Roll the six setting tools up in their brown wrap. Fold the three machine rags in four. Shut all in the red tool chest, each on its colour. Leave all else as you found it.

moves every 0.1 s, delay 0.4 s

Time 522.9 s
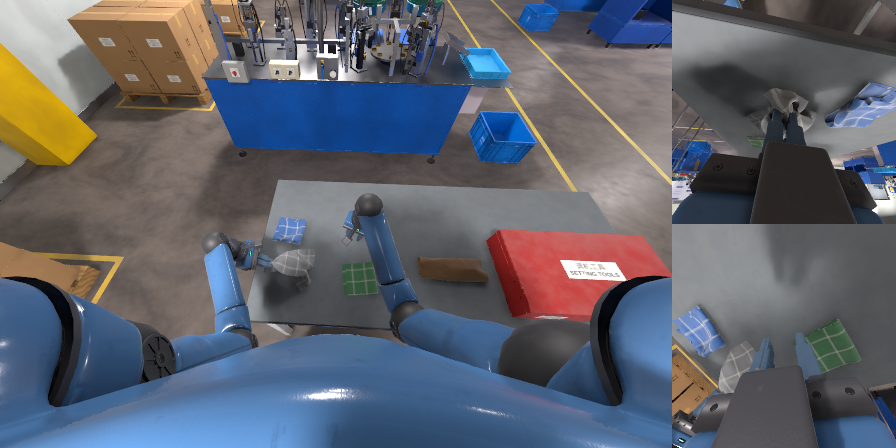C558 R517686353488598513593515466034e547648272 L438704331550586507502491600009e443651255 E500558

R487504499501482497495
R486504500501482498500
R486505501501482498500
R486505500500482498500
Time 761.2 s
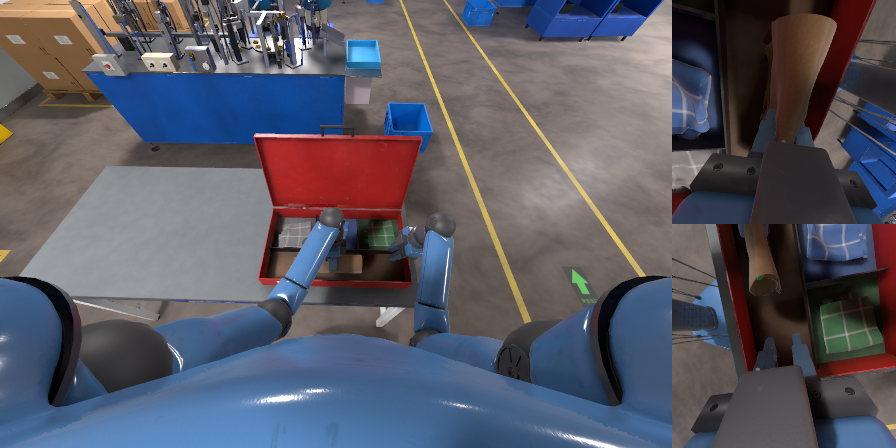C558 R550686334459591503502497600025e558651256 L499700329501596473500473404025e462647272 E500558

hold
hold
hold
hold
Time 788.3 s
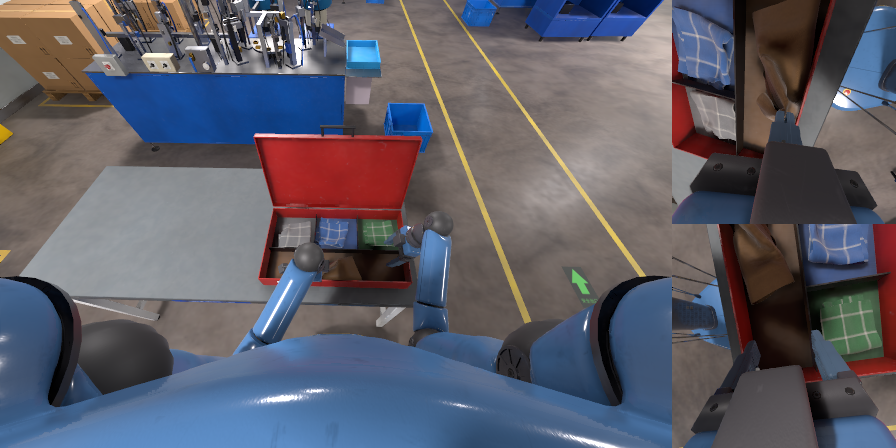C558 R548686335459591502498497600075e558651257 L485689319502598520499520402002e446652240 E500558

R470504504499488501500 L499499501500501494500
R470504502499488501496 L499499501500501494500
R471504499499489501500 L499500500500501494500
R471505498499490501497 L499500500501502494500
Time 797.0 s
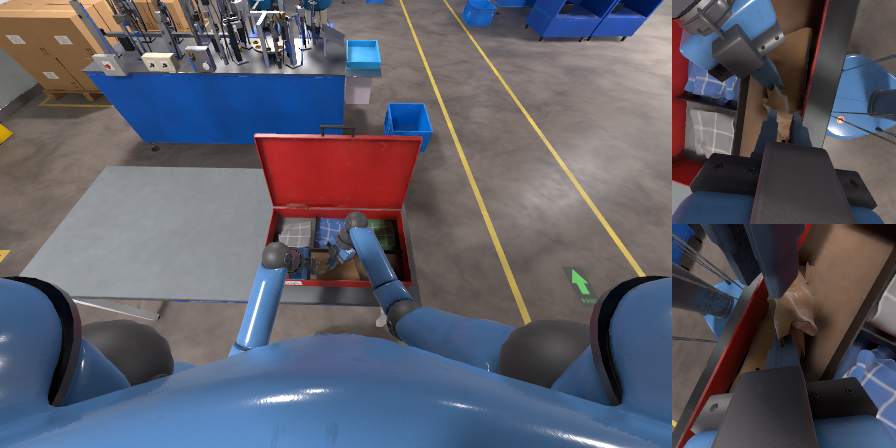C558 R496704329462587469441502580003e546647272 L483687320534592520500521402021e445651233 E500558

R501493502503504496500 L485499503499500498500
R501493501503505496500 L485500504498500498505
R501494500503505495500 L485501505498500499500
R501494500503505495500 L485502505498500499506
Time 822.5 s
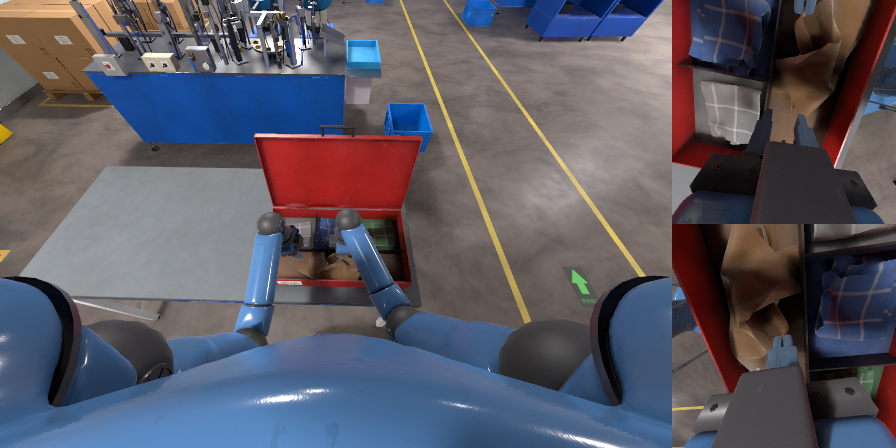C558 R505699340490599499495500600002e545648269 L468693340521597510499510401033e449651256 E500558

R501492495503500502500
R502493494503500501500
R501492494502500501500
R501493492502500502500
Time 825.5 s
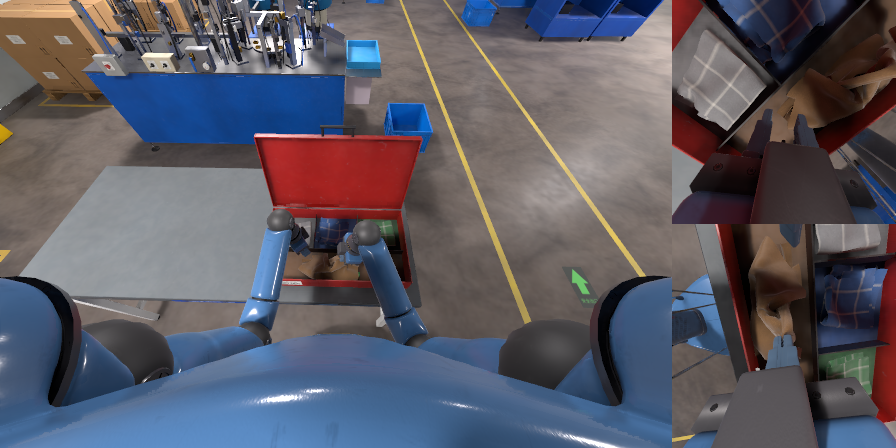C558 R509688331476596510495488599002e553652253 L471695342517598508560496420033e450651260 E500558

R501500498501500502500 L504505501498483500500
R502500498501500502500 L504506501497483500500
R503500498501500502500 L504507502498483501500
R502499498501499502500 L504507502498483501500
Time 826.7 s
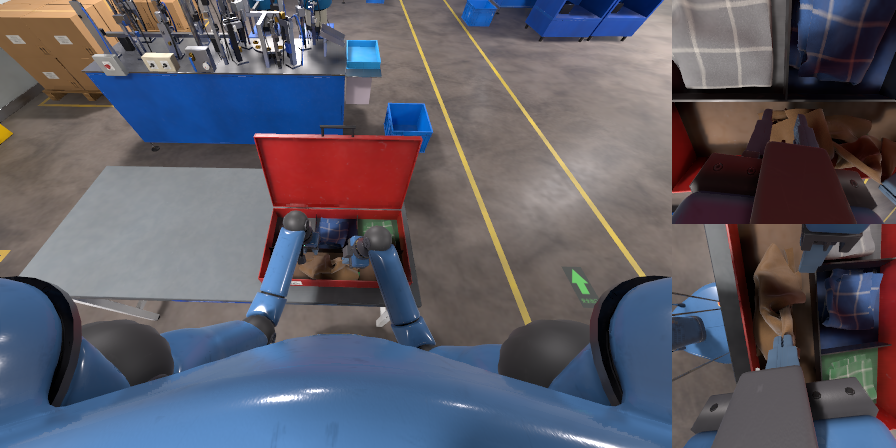C558 R510688329467594513495485599002e555652248 L477702345510599506599491487033e453650263 E500558

hold
hold
hold
hold
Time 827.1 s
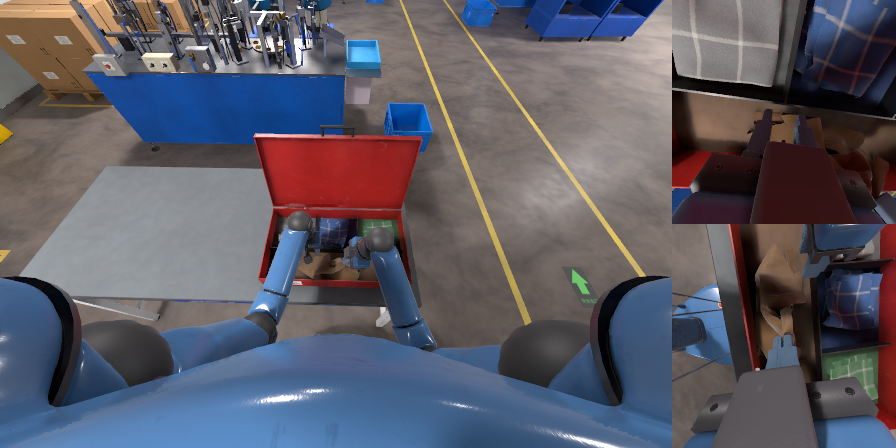C558 R511688328466593513495485599002e555652247 L478704345509599505600491499033e453650264 E500558

L501502500500500500504
L503505499
L504508499499499500500
L505510498
L505509499499500501500
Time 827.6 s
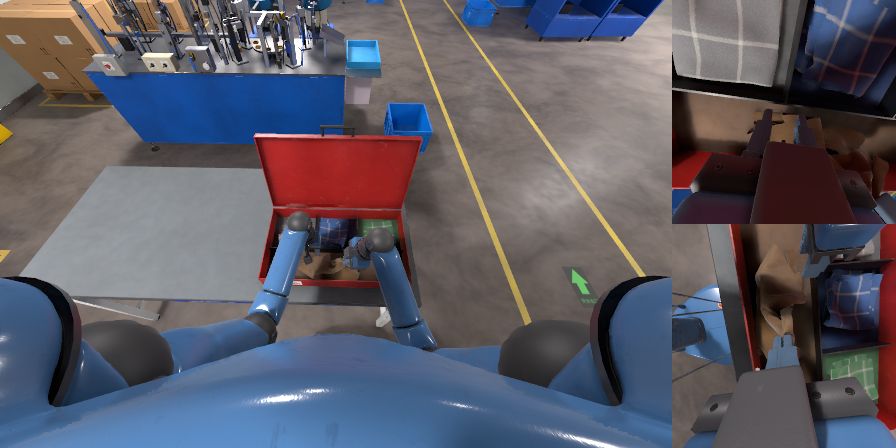C558 R511688328466593513495484599002e556652247 L478704345509599506600491498033e453650264 E500558

L503507499
L502505499
L502504499500500500505
hold
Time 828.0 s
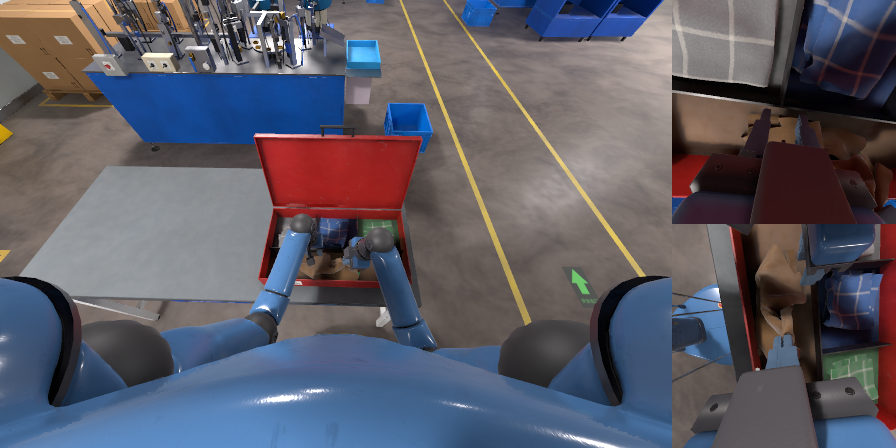C558 R511688328466593513495484599002e556652247 L480708345509600504600492500037e454650265 E500558

L500500500
hold
L500500500500500500497
hold
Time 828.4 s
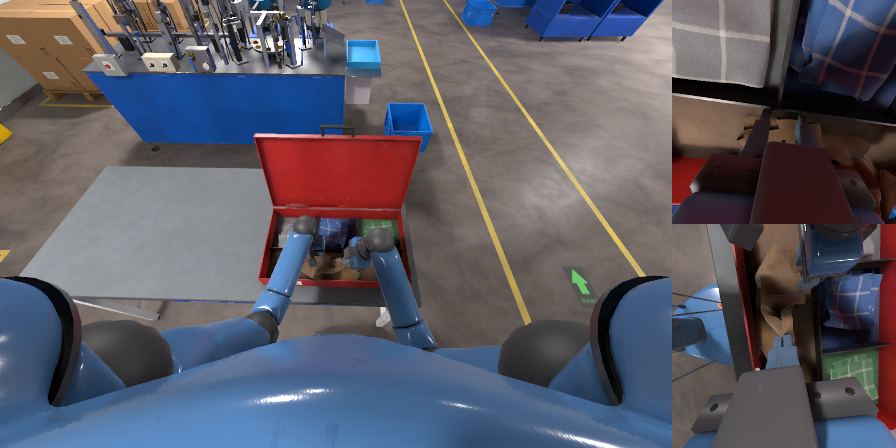C558 R511688328466593513495484599002e556652247 L481711344508600504600492499037e454650265 E500558

hold
hold
L500500500
L500501500
L501503500
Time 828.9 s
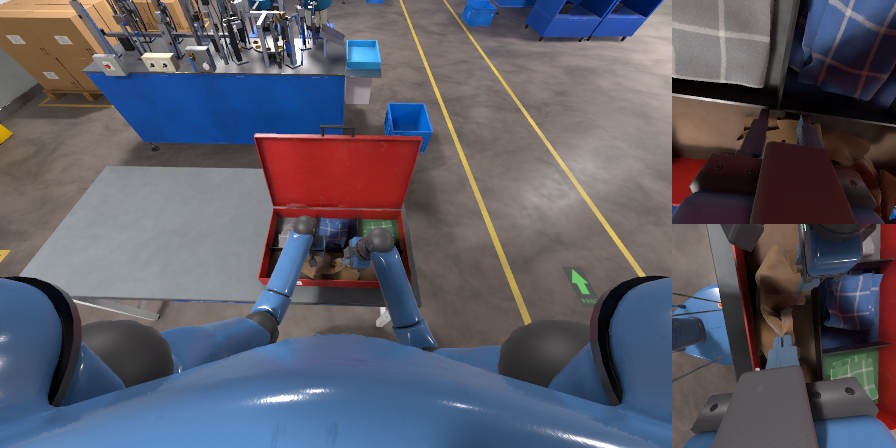C558 R511688328466593513495484599002e556652247 L481711344508600504600492499039e454650265 E500558

L501504500
L500503500
L500503500
L500504500
L500504500
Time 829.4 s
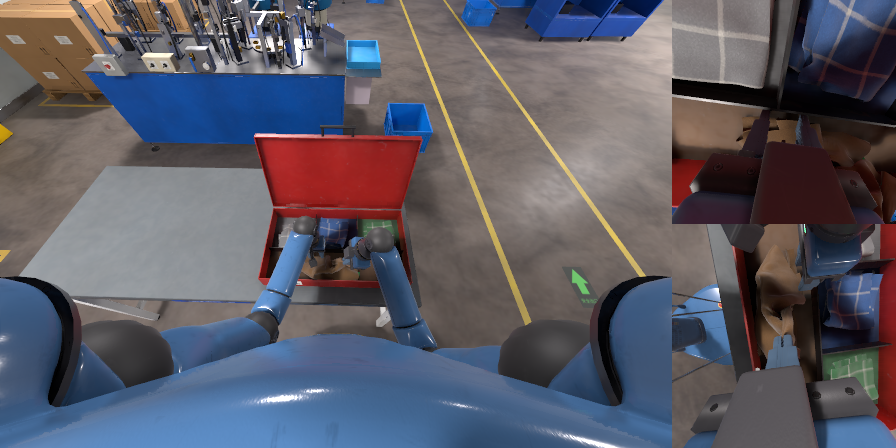C558 R511688328466593513495484599002e556652247 L481711345508600504600492499039e454649265 E500558

L500503500
L500503500
L500503500
L500503500
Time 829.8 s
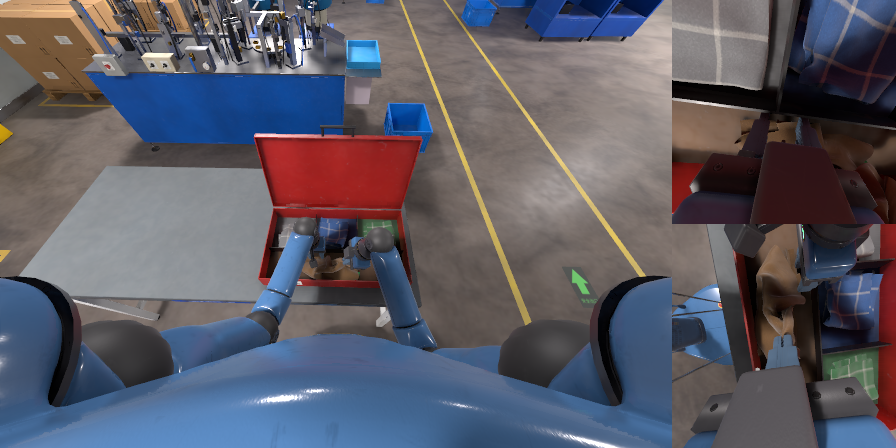C558 R511688328466593513495484599002e556652247 L481713345508600504600492499039e454649265 E500558

L500503500
L500500500
hold
hold
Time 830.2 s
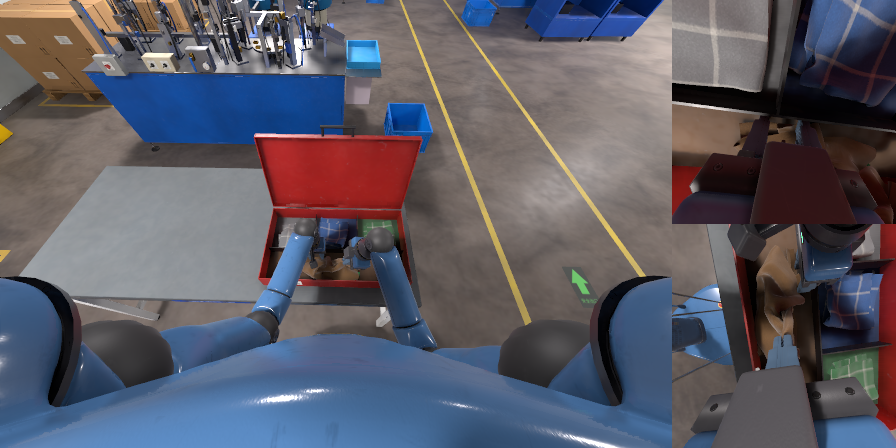C558 R511688328466593513495484599002e556652247 L481715345508600504600492499039e454649266 E500558

hold
hold
hold
hold
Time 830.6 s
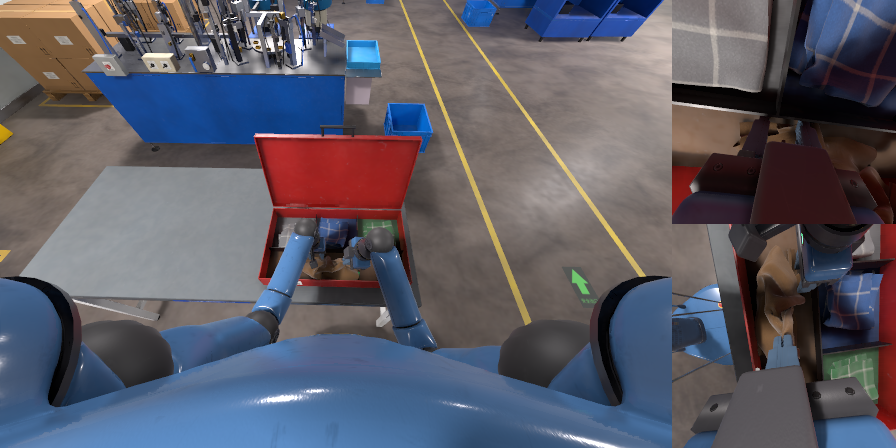C558 R511688328466593513495484599002e556652247 L481715345508600504600492499039e454649266 E500558

hold
L500501499
hold
L500502500499500501494
L501502500
L501501500500500500493
L501501500
L501502499500500499493
L502502499500500500493
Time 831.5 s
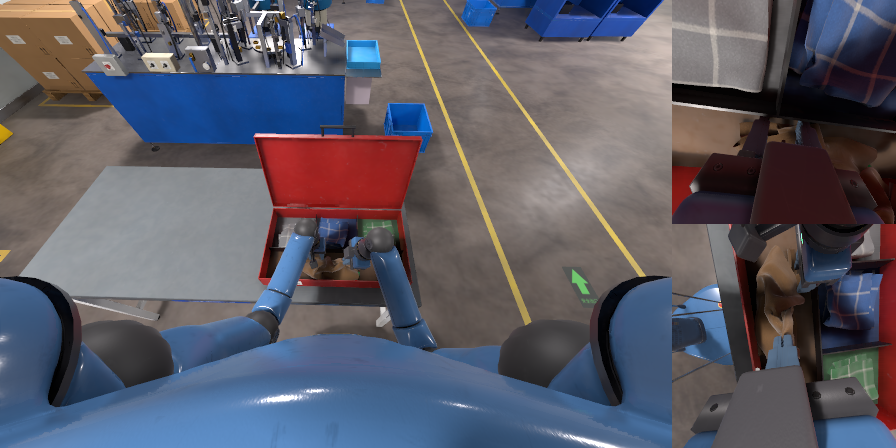C558 R511688328466593513495484599002e556652247 L481715345507600503600493499039e455649266 E500558

L502501499500500500493
L502501500500500500493
L501502500500500500493
L501502500500501500493
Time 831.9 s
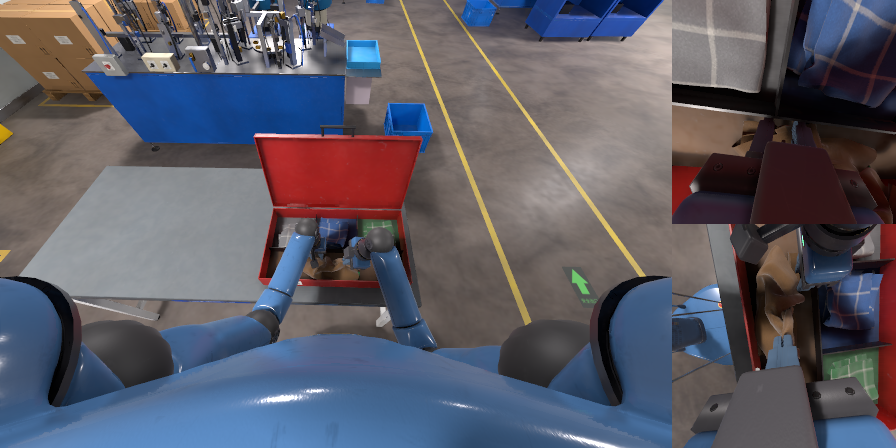C558 R511688328466593513495484599002e556652247 L482715345507600503600493499028e455649266 E500558

L501501500500501499494
L502501500
L502502500500500500497
hold
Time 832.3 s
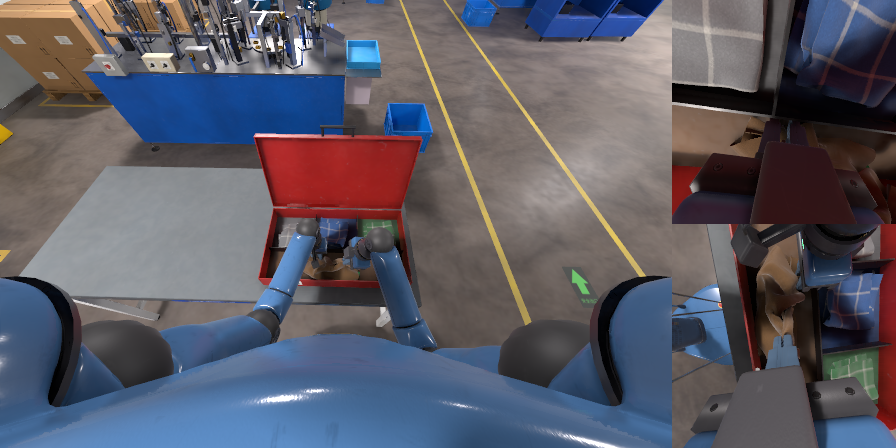C558 R511688328466593513495484599002e556652247 L482715345507600503600493500015e455649266 E500558

L501502499500500500497
hold
hold
hold
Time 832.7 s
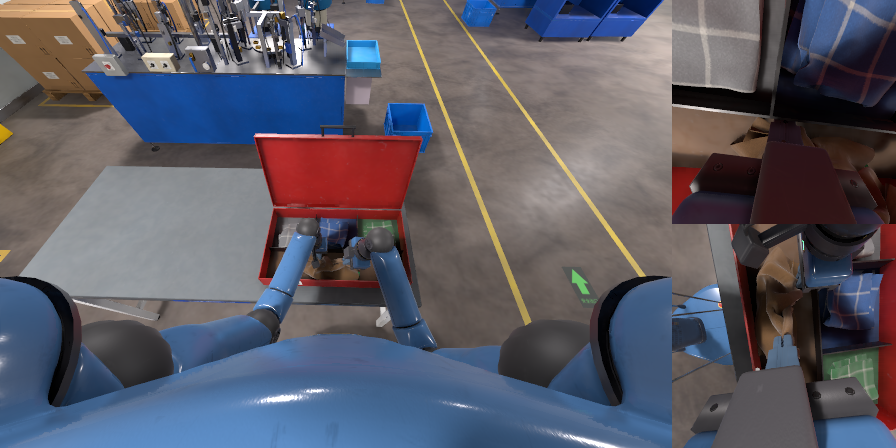C558 R511688328466593513495484599002e556652247 L483715345507600503600493499004e455649267 E500558

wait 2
L500500500
L500499500
L500497500
L500495499
L499493498
L498492498
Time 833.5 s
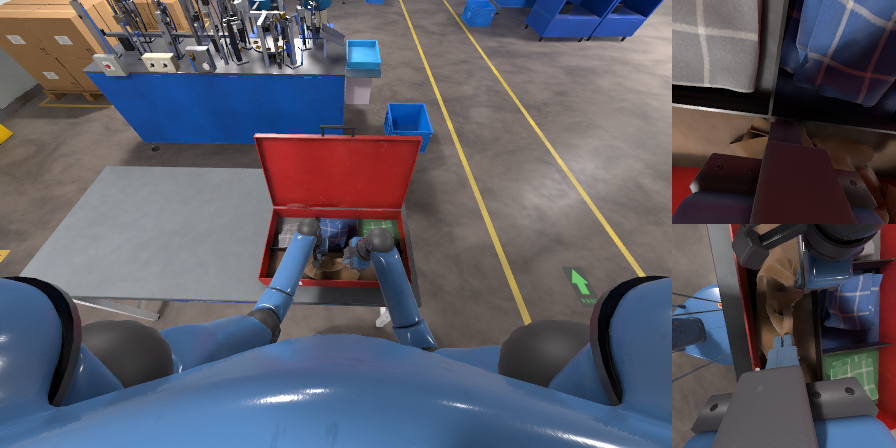C558 R511688328466593513495484599002e556652247 L483715345507600503600493499003e455649267 E500558

L498491499
L499491499
L499492499
L499492500
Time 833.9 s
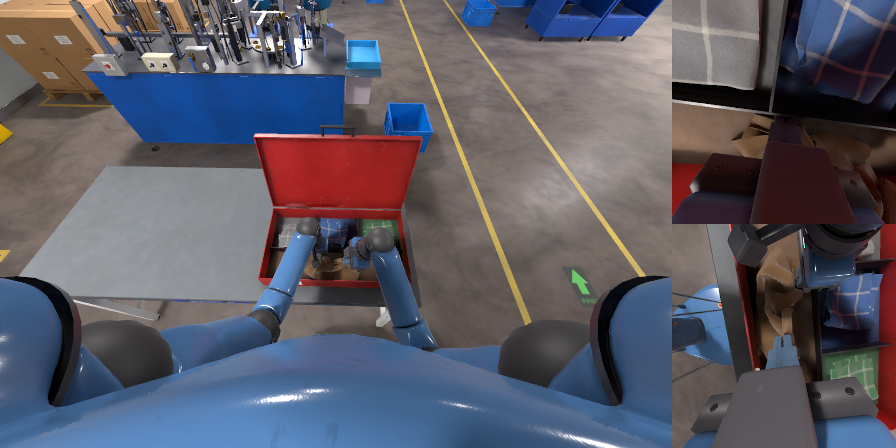C558 R511688328466593513495484599002e556652246 L483713344507600503600493499003e455649266 E500558

L499493500
L500494499
L500496499
hold
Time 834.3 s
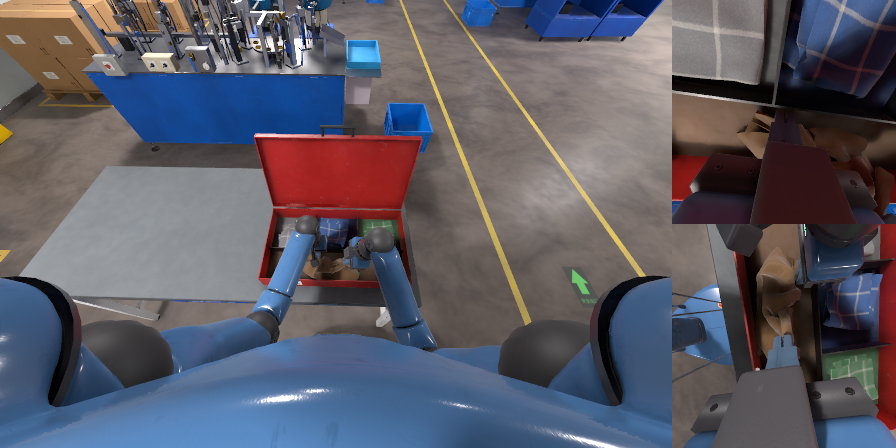C558 R511688328466593513495484599002e556652247 L482709344507600503600493499003e455649265 E500558

hold
hold
L500499500
hold
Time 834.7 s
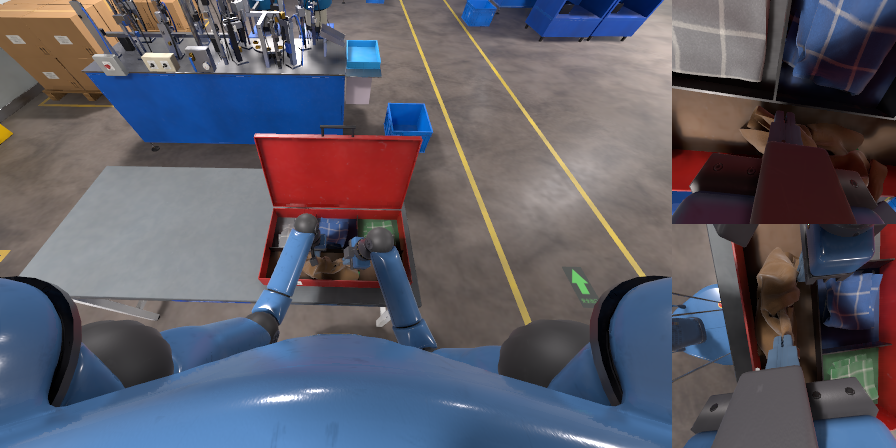C558 R511688328466593513495484599002e556652247 L482707344507600503600493499003e454650265 E500558

hold
hold
hold
hold
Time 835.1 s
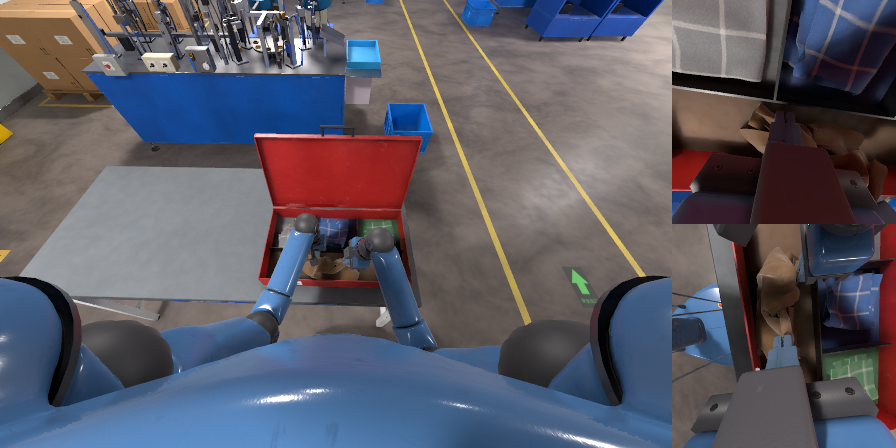C558 R511688328466593513495484599002e556652247 L482707344507600503600493499003e454649265 E500558

hold
hold
hold
hold
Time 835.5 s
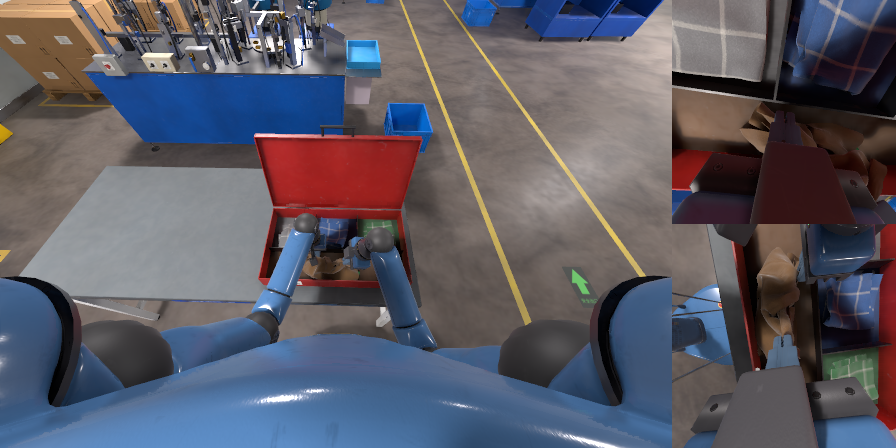C558 R511688328466593513495484599002e556652247 L482707344507600503600493499003e454649265 E500558

hold
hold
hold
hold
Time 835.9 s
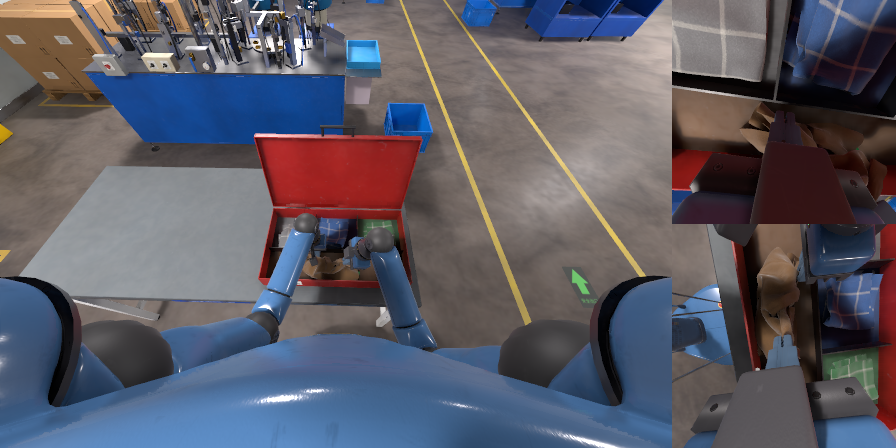C558 R511688328466593513495484599002e556652247 L482707344507600503600493499003e454649265 E500558

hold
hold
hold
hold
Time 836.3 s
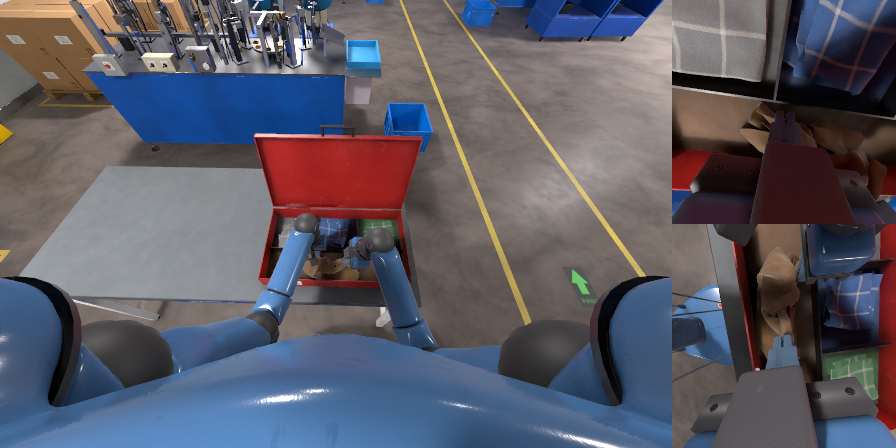C558 R511688328466593513495484599002e556652247 L482707344507600503600493499003e454649265 E500558

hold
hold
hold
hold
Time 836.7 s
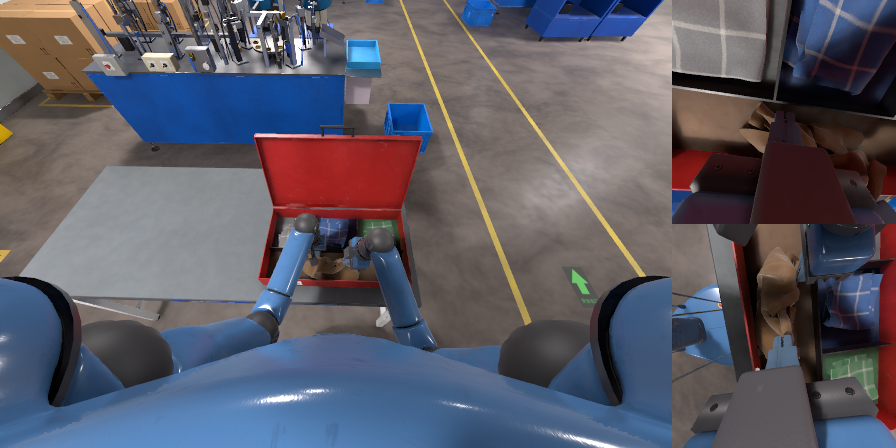C558 R511688328466593513495484599002e556652247 L482707344507600503600493499003e454649265 E500558

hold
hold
L500500500500500500521
hold
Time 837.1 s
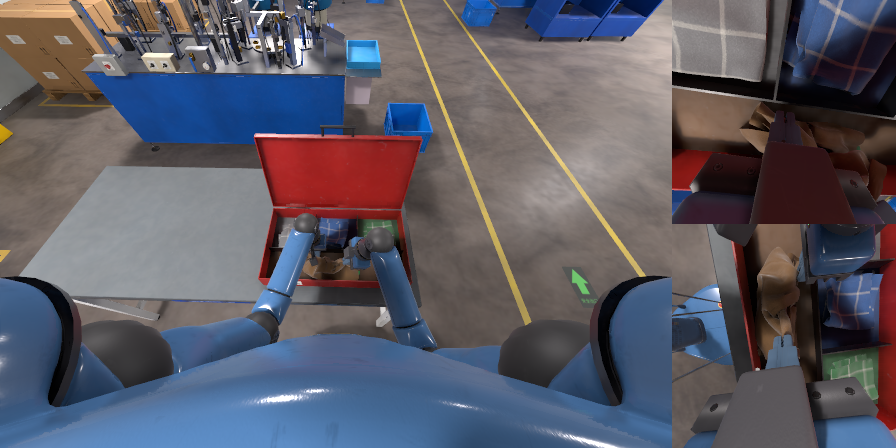C558 R511688328466593513495484599002e556652247 L482707344507600503600493499003e454649265 E500558

hold
hold
hold
hold
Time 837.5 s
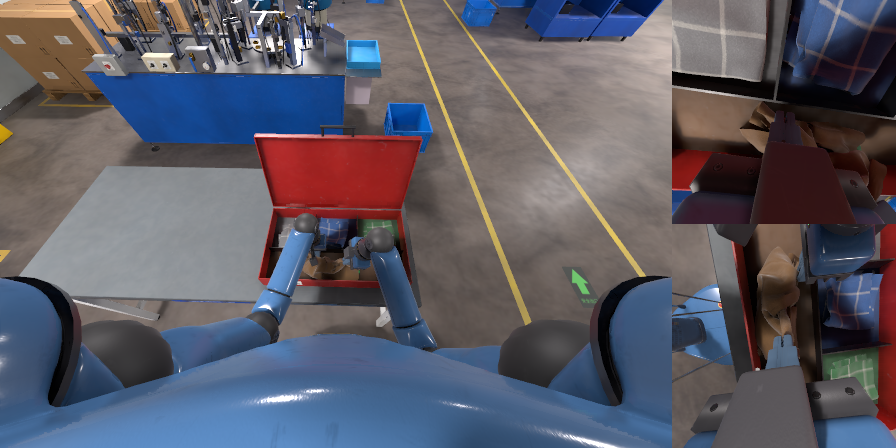C558 R511688328466593513495484599002e556652247 L482707344507600503600493499003e454649265 E500558

hold
hold
hold
hold
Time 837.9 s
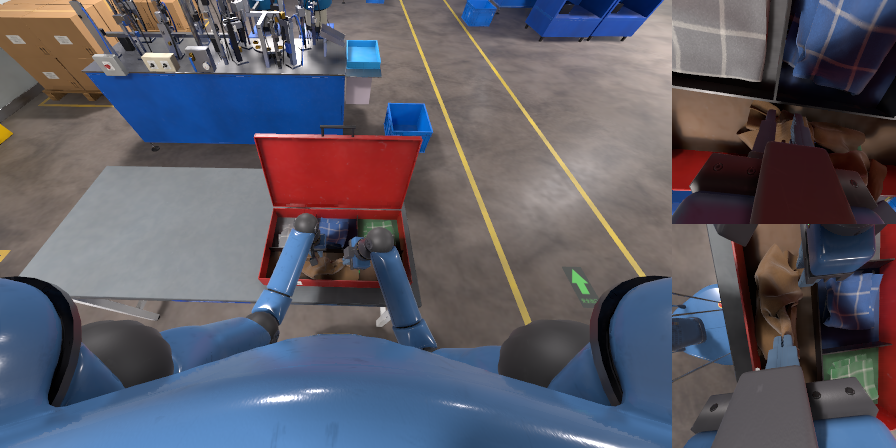C558 R511688328466593513495484599002e556652247 L482707344507600503600493499024e454649265 E500558

R499498499501500499500 L495493499501504500504
R499495497503500498500 L491486498501509499500
R499493496504501497500 L487482498501512498500
R499493496504501497500 L485481497502515498500
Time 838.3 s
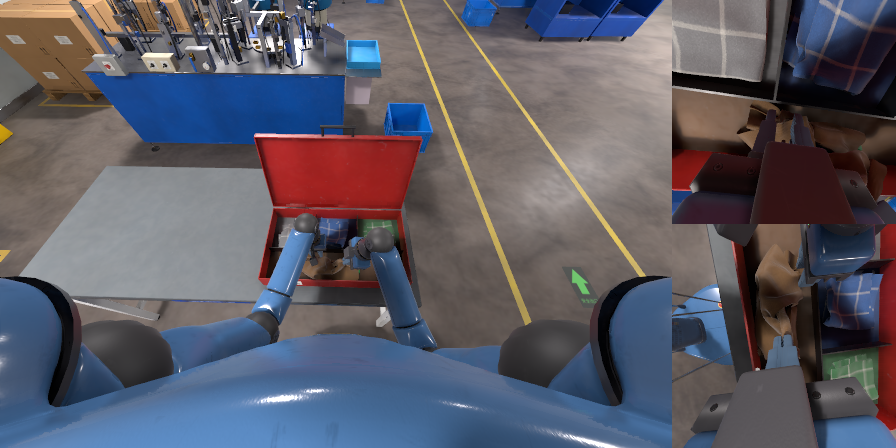C558 R511688328466593513495484599002e556652247 L482707344507600503600493499024e454649265 E500558

R499493496504501497500 L487484497503516498500
R499493496503501498500 L488487498503516498503
R499494496502500498500 L489490497503516498500
R499494496502500498500 L490492497504515498500
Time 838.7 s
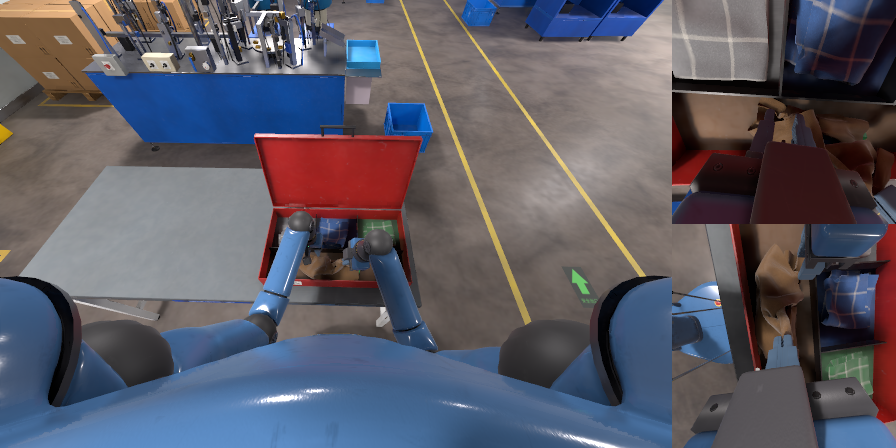C558 R511686327469593517496481598002e556652245 L478702343509600504599491487028e453650263 E500558

R499495496 L490493498504515498500
R499495496502500499500 L490493498504516498504
R499494497502500499500 L491493497504516498500
R499495497502501498500 L492494497504515498500
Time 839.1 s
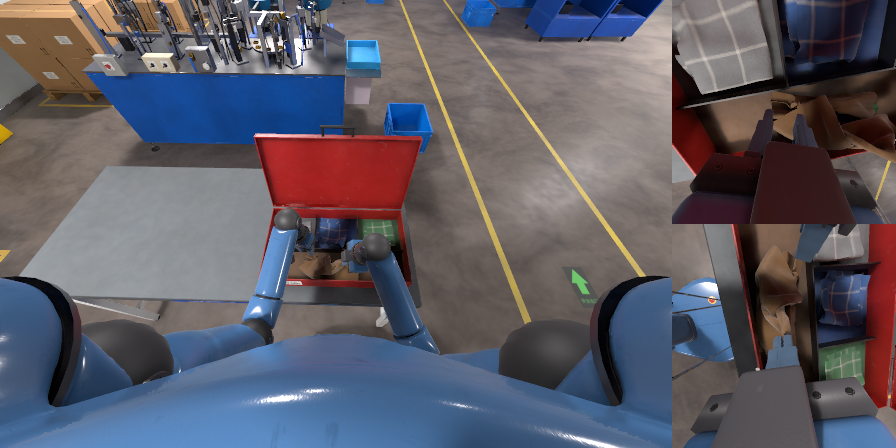C558 R510683325472594521496477597002e557652243 L473695342514599506592489462031e451651261 E500558

R499495496 L491495497504515498500
R499495496501500499500 L491495497504516497503
R498496496502500498500 L491495496504516497500
R498495496 L490495496504515498500
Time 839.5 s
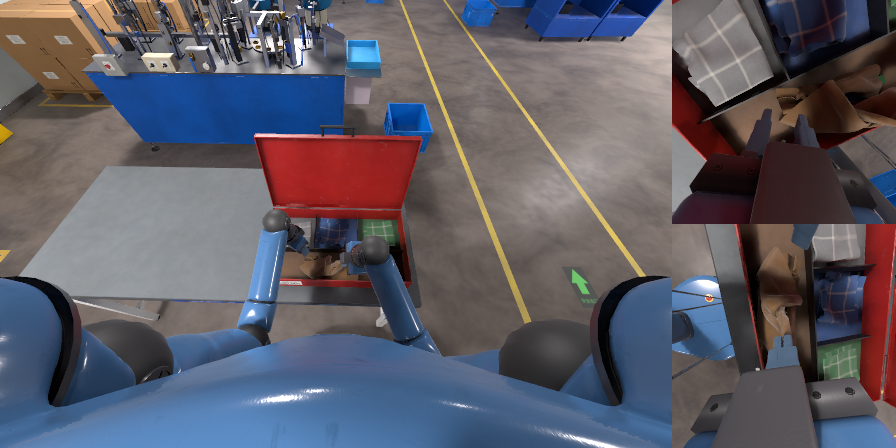C558 R510681324474594524496474596002e558652242 L469692341519598508580490440035e450651258 E500558

R498494495502500499500 L490495497505515498500
R498495495502501499500 L490496497506515498500
R498495495502501499500 L489496496506515498500
R498495495502500499500 L489496496507514498506
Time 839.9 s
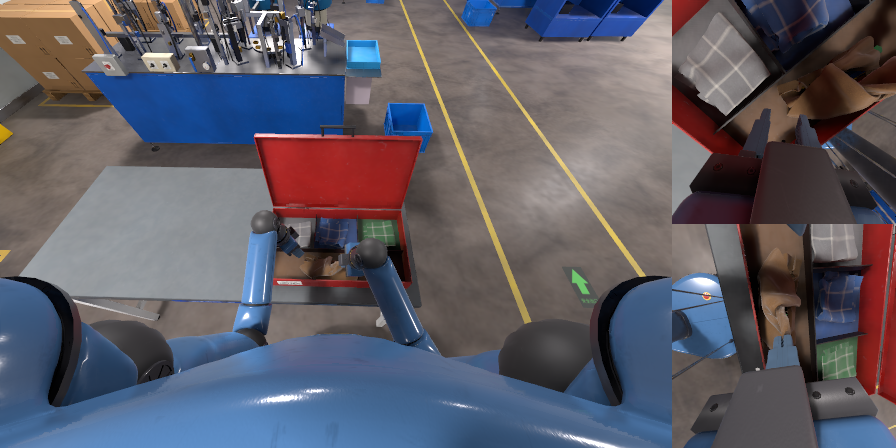C558 R509679322477594526496472596002e558652241 L465690339525596509562491422038e448651255 E500558

R498495495501500499500 L490497497507514498500
R498495496501500499500 L489497497506515498503
R498496496502500498500 L489497497506515497500
R498497495502501498500 L490497497506514497500
